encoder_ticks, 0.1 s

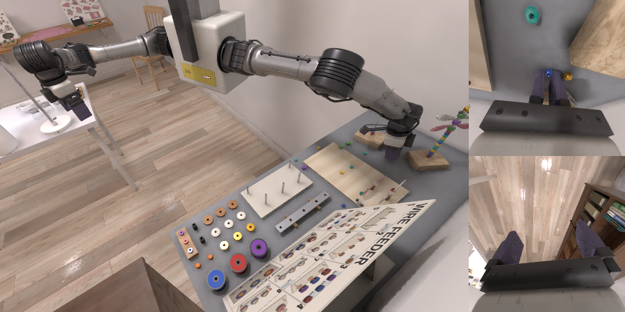R joints 95 21 -72 84 -88 110 -116, 559 -82 1087, 0 0 -100, 0 100 0, 94. L joints 123 66 97 87 84 49 113, -58 801 824, 1 20 -98, -100 7 0, 12. Torso joints 330. Base. Camera 693 727 1450, -50 -48 -72, -61 79 -10
3123,2289,1233,3006,1051,3303,729,94,3451,2796,3147,3033,3006,2610,3330,12,330,0,0,2048

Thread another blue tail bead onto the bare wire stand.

3123,2289,1233,3006,1051,3303,730,94,3457,2765,3089,3055,3006,2665,3323,9,330,0,0,2048
